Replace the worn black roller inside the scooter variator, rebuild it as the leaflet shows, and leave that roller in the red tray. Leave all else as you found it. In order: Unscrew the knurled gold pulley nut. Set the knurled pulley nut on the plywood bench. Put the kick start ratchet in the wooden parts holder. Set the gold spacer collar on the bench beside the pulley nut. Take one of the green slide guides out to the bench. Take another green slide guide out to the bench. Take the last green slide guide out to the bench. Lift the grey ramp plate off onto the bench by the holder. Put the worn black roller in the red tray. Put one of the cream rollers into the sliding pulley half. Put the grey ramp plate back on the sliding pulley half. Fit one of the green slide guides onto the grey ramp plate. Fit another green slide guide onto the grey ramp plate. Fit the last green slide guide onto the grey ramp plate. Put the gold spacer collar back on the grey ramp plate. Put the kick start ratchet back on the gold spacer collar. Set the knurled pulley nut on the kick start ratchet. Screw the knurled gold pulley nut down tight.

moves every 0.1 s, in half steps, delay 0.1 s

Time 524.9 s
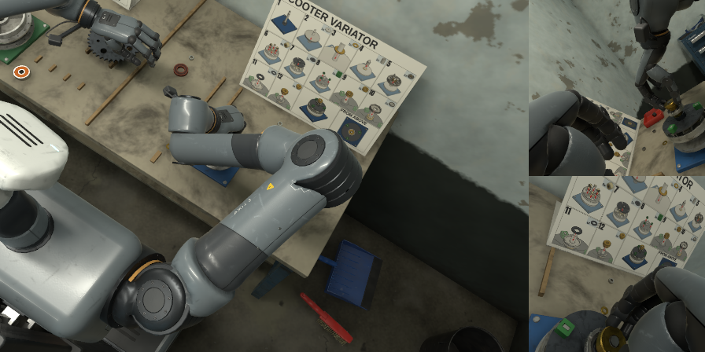C565 R520742381501600500587500550023t517526623i525566625m506565624r486543556e549639316 L470728419552584487418554521031t517477623i526430624m506429625r485429621e356686382

R500498498500540500500
R500498498500532500500
R500498498500524500500
R500498498500514500500t502523493i499488496m500487495e489498509
R500498498500506500500t502522494m500488495
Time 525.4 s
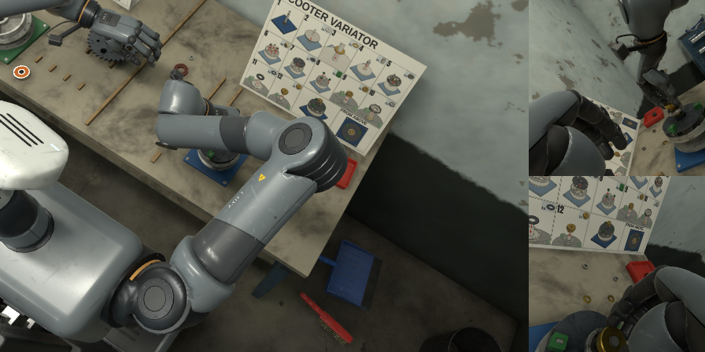C565 R519742381500600500598500518023t517525623i525566625m506565624r486543556e546642322 L470728419552584487418554521031t517477623i526430624m506429625r485429621e356686382

Rt502525492i499487496m500486494
Rt502528491i499486496m500485494
hold
Rt501514496i499493498m500493497
Rt500499500i500500499m500500499
Ri500501500m500501500
Rt500498500i500502500m500502500
Rt500498500i500502500m500502500
Rt500497500i500503500m500503500
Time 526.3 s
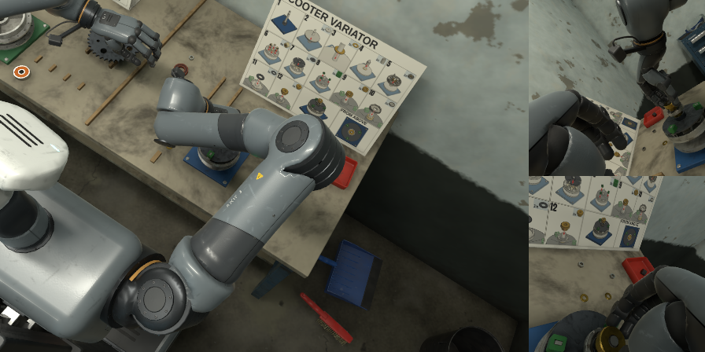C565 R519741381500600500599500515028t517523623i525568625m506567624r486543556e545641323 L470728419552584487418554521031t517477623i526430624m506429625r485429621e356686382

Rt500492500i501509500m500509500r500499504
R500500500t500494500m500509500r500498506
Rr500497507
Rt500499500i500501500r500499506
Rr500500504
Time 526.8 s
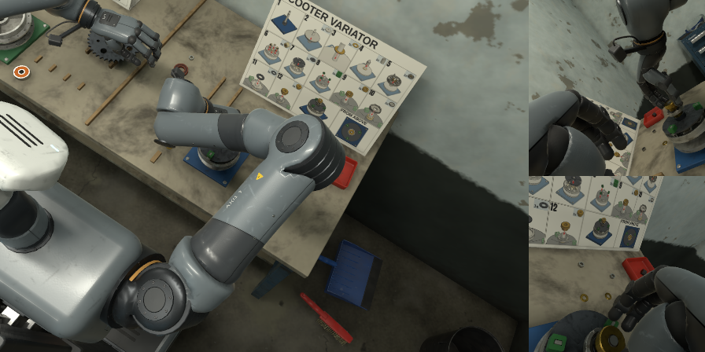C565 R519741381500600500599500515044t517516623i526577625m506576624r487540563e545641322 L470728419552584487418554521031t517477623i526430624m506429625r485429621e356686382

Rr500500503
R500500500500492500500t500501500r500500502
R500502500500482500500
R500502500500472500500
R500500500500466500500
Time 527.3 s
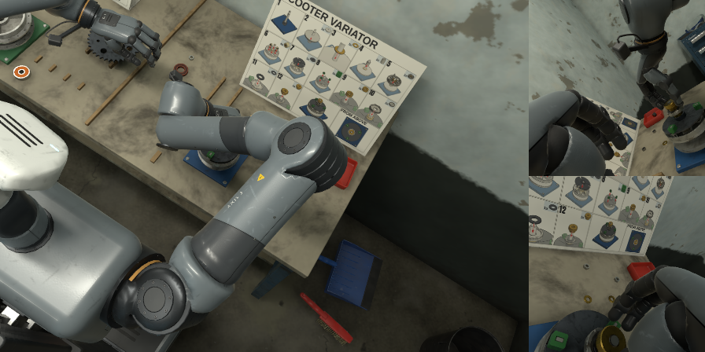C565 R519742381501600500597500524043t517517623i526577625m506577624r487540567e545641322 L470728419552584487418554521031t517477623i526430624m506429625r485429621e356686382

R500498500500454500500
R500500500500438500500e527488460
R500500498500424500500e534490449
R500500498500416502500e543496437
R500500498500412502500e556516426
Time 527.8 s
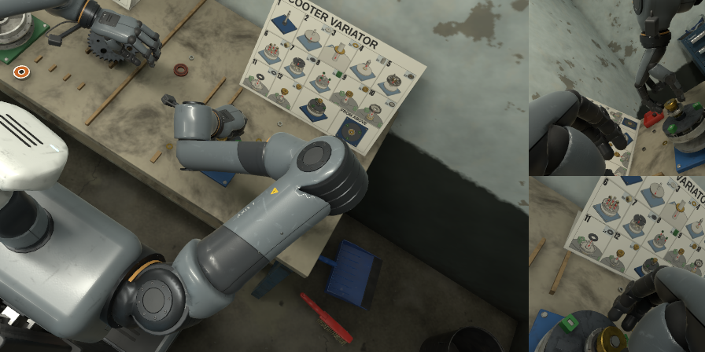C565 R519742381501600499569499572043t517517623i526576625m506577624r487540567e552639313 L470728419552584487418554521031t517477623i526430624m506429625r485429621e356686382

R502500498500410502500e556530422
R502500498500410502500e548532426
R502500500500412502500e535524441
R500500500500410502500
R500500502500410502500
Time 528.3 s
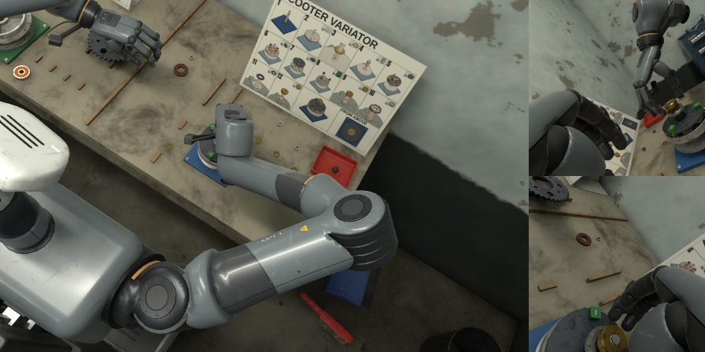C565 R520742381501600499493501600043t517517623i526576625m506577624r487540567e564644295 L470728419552584487418554521031t517477623i526430624m506429625r485429621e356686382

R500498502500426502500
R502496504500450502500
R502498504500464500500
R502496504502468500500e482488523
R502498500500468502500e503512508
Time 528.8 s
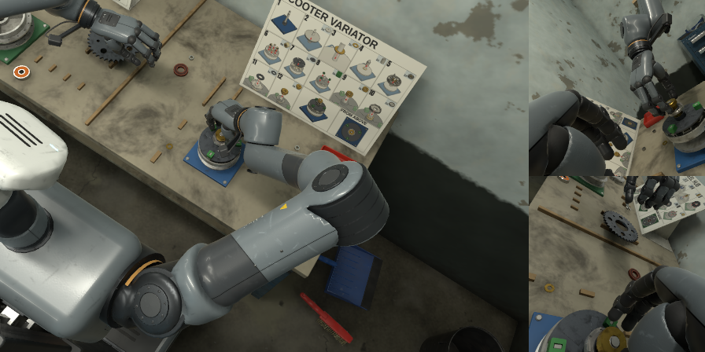C565 R520741381501600500441500581043t517517623i526576625m506577624r487540567e555633301 L470728419552584487418554521031t517477623i526430624m506429625r485429621e356686382

R504504494498464502500e507518511
R502504498498442500500e504526522
R498500502500422500500e508540531
R498500500498418500500e514554531
R500500500498426500500e514558529
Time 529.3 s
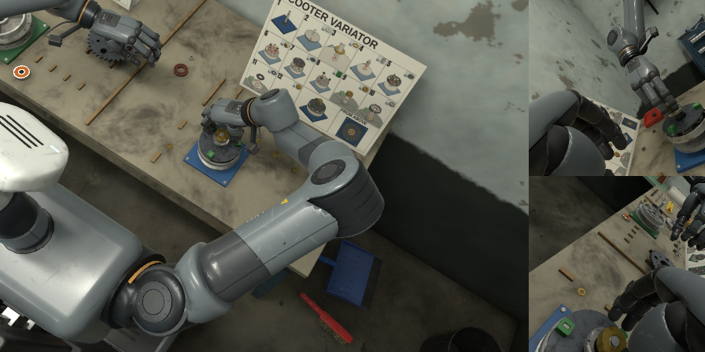C565 R520742381501600501408501540043t517517623i526576625m506577624r487540567e556639306 L470728419552584487418554521031t517477623i526430624m506429625r485429621e356686382

R504502500498444500500e508550525
R502500500498462502500e503536518
R498498500500480502500e501518512
R498498502500494500500e500506504
Re500502502
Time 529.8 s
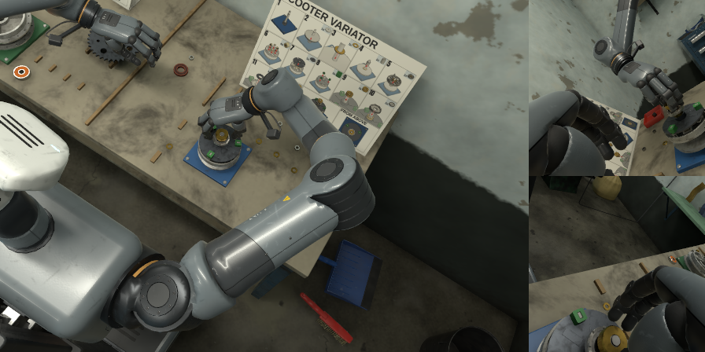C565 R520742381500600500400500502043t517517623i526576625m506577624r487540567e558649311 L470728419552584487418554521031t517477623i526430624m506429625r485429621e356686382

hold
Rt500503500i500496500m500497500
Rt500505500i500495500m500495500
Ri500495500
Rt500504500i500495500m500495500
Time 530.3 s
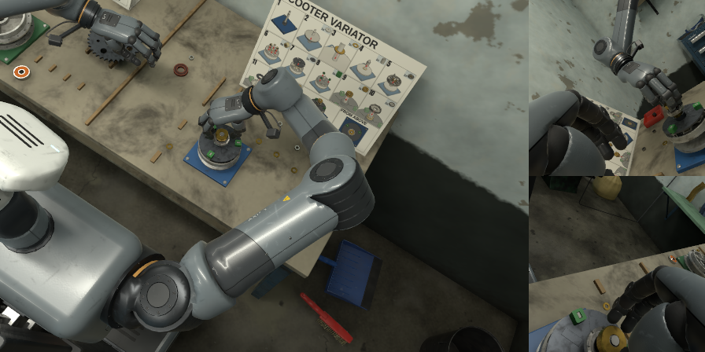C565 R520742381501600500400501502036t517520623i526573625m506573624r487540567e558650311 L470728419552584487418554521031t517477623i526430624m506429625r485429621e356686382

Rt500504500i500495500m500495500
Rt500504500i500495500m500495500
Rt500504500i499495500m500495500
Rt500499500i500499500m500495500
Rt500501500i500498500m500499500
R502500500500504500500t501515497i499492498m500495498r500500498
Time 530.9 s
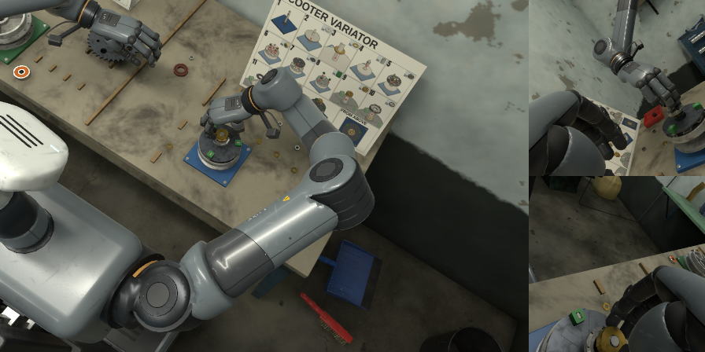C565 R520741381501600500400501502027t517523624i525568625m506567625r487540567e558650311 L470728419552584487418554521031t517477623i526430624m506429625r485429621e356686382

R502502498500510500500t502527492i499486496m500490495r500500497e509506489
R500500498500518500500t502524493i499487496e516508481
R500500500500522500500t503524493i499485496m500489496r500500497
R500500500500524500500i499486496r500500497
R500500500500526500500r500500497
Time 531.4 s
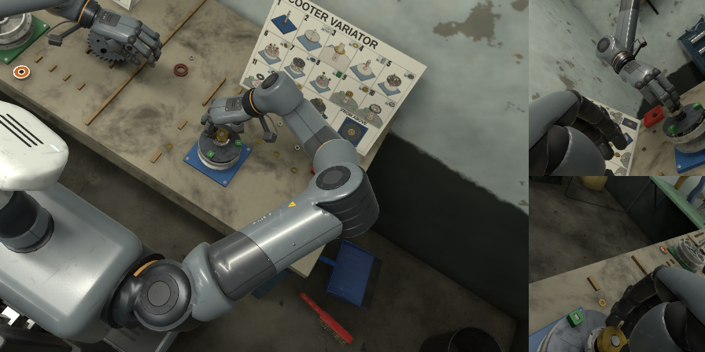C565 R520742381501600499401501514023t516526623i525567625m506566624r487540564e561650308 L470728419552584487418554521031t517477623i526430624m506429625r485429621e356686382

R500500500500528500500t504525492i499485496m500488496r500500497
R500500500502528500500r500500497
R500500500502528500500
R500500500500528500500i499485495m500488495r500501498
R500500500500528500500
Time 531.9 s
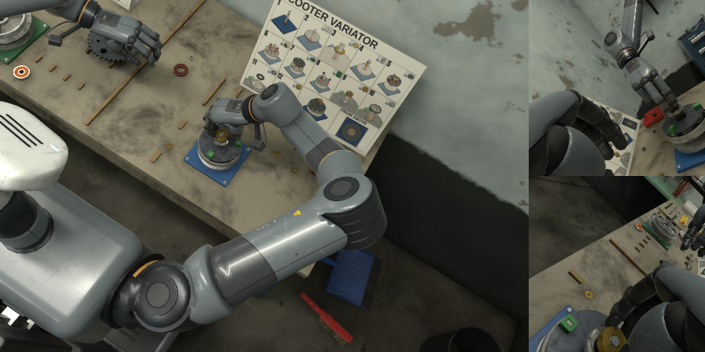C565 R520742381500600500408500539023t516526624i525566625m506566625r487540559e562648303 L470728419552584487418554521031t517477623i526430624m506429625r485429621e356686382

R500500500500526500500
R502500500500526500500t505526491r500501499
R502500500500528500500
R500500500500528500500
R500500500500528500500
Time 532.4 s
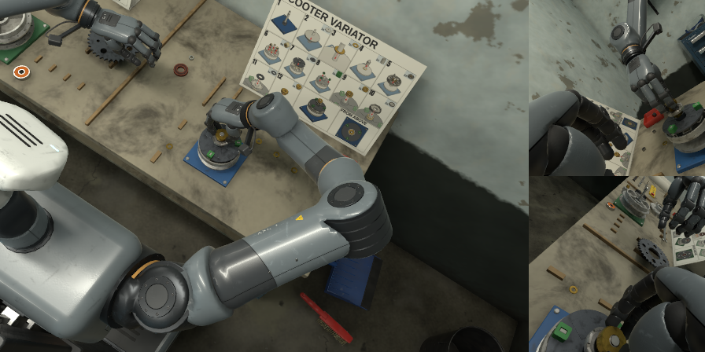C565 R520742381500600500421501561023t517526623i525566625m506565624r487542557e563645299 L470728419552584487418554521031t517477623i526430624m506429625r485429621e356686382

R500500500500528500500
R500500500500528498500
R500500500500526498500
R500500500500526500500
R500500500500528500500t504527491i499484495r500501499
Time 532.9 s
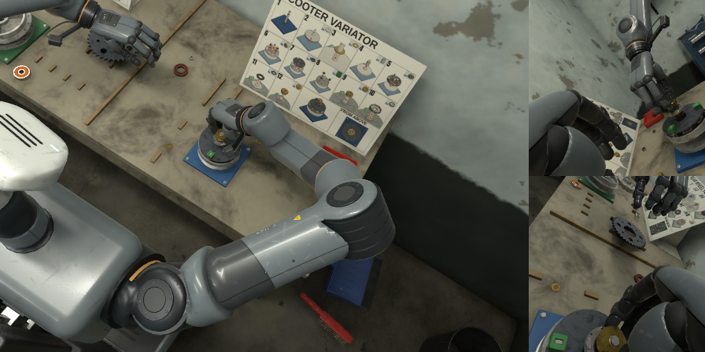C565 R520742381501600499439501579023t517526623i525566625m506565624r487542557e561641298 L470728419552584487418554521031t517477623i526430624m506429625r485429621e356686382

R500500500500528500500
R500500500502526500500t504528490m500487495
R500500500500526498500t504529490i499483495
R500498500500528500500
R500498502500528500500e490488501
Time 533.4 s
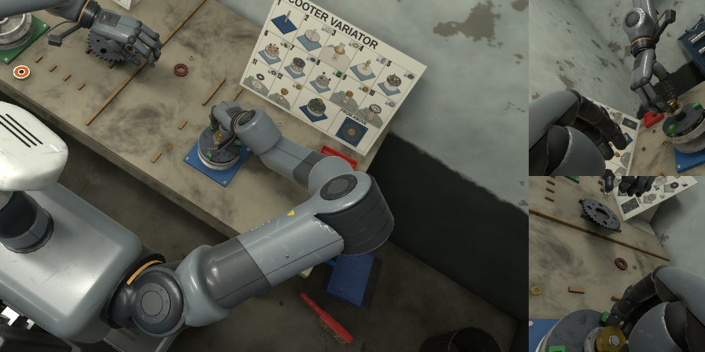C565 R520742381500600500461500592023t517526623i525566625m506565624r486543556e557635299 L470728419552584487418554521031t517477623i526430624m506429625r485429621e356686382

R500500500500528500500
R500500498500526498500t504532488i499484494
R500500498500526498500t505534487i499482493m500486494e498498502
R500500500500528498500e502504500
R500500500500528500500e506508500
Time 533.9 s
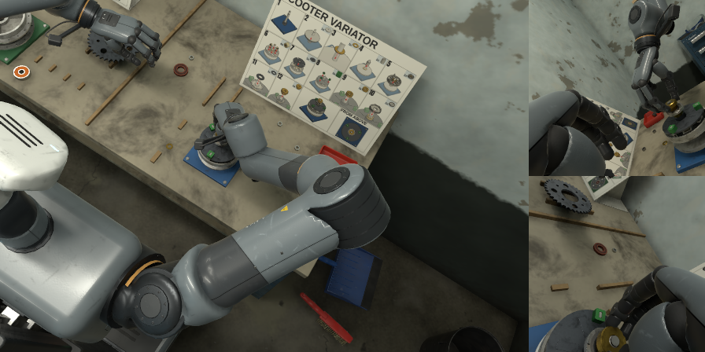C565 R520742381500600500486500599023t517526623i525566625m506565624r486543556e556633300 L470728419552584487418554521031t517477623i526430624m506429625r485429621e356686382

R500498500500528500500e508510501
R500500500500528500500e508514501
R500500500502526500500e510516501
R500498500502526500500e510518503
R500500500500528498500e512522505
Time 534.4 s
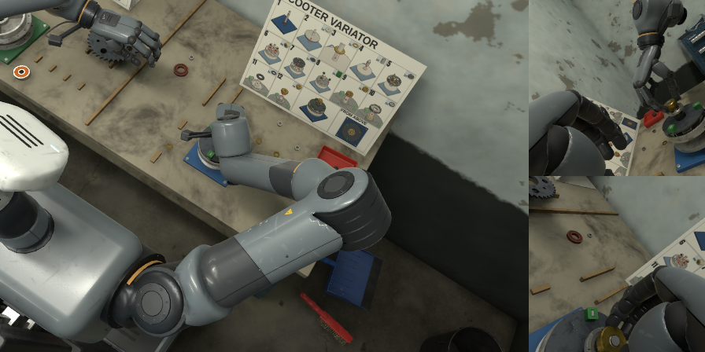C565 R520742381500600500513500599023t517526623i525566625m506565624r486543556e558636300 L470728419552584487418554521031t517477623i526430624m506429625r485429621e356686382

R500500500500528498500e510522505
R500498500500528500500e509522507
R500498498500528500500e507522509
R500500498500526500500
R500500500500526500500
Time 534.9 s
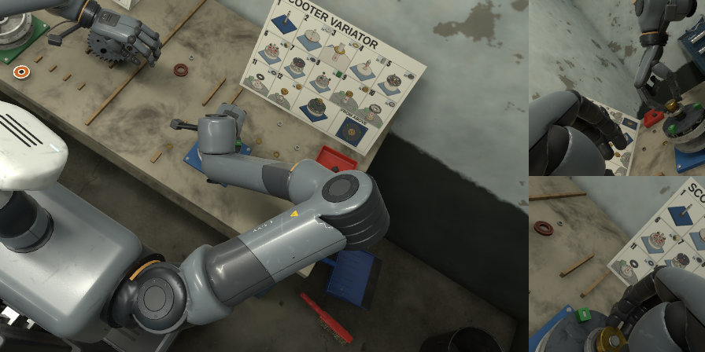C565 R520742381501600500538500592023t517526623i525566625m506565624r486543556e560642302 L470728419552584487418554521031t517477623i526430624m506429625r485429621e356686382

R500500500500528500500
R500500498500528500500
R500500498500528500500
R500500500500528498500
R500498500500528498500e484496525
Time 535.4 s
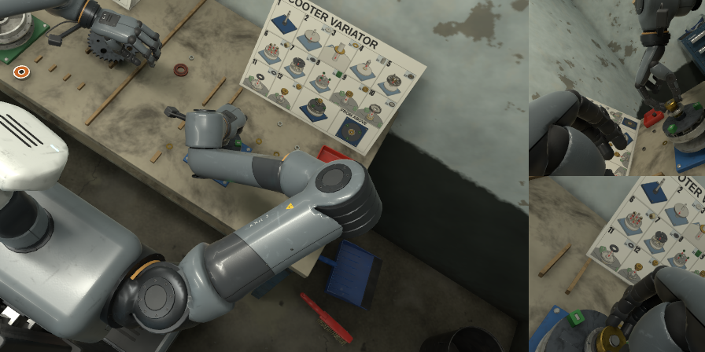C565 R520742381500600500560500580023t516526623i525566625m506565624r486543556e558643307 L470728419552584487418554521031t517477623i526430624m506429625r485429621e356686382

R500498498500528500500e484496523
R500500498500528500500e486498521
R500500498500528500500e486500521
R500500498500528500500
R500500498500528500500
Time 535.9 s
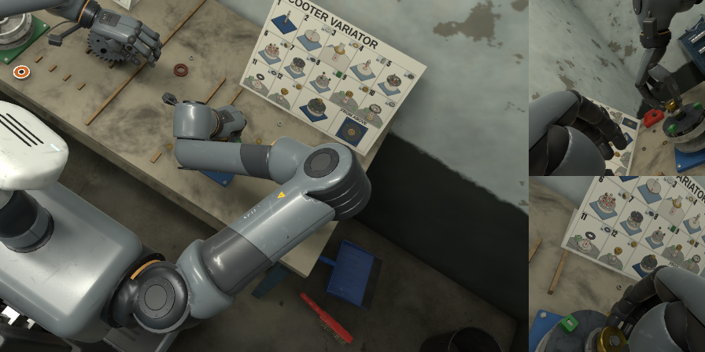C565 R519742381500600500579500562022t516526623i525566625m506565624r486543556e554643313 L470728419552584487418554521031t517477623i526430624m506429625r485429621e356686382

R500500498500528500500
R500500498500528498500
R500500498500526498500
R500498498500520500500
R500500498500512500500
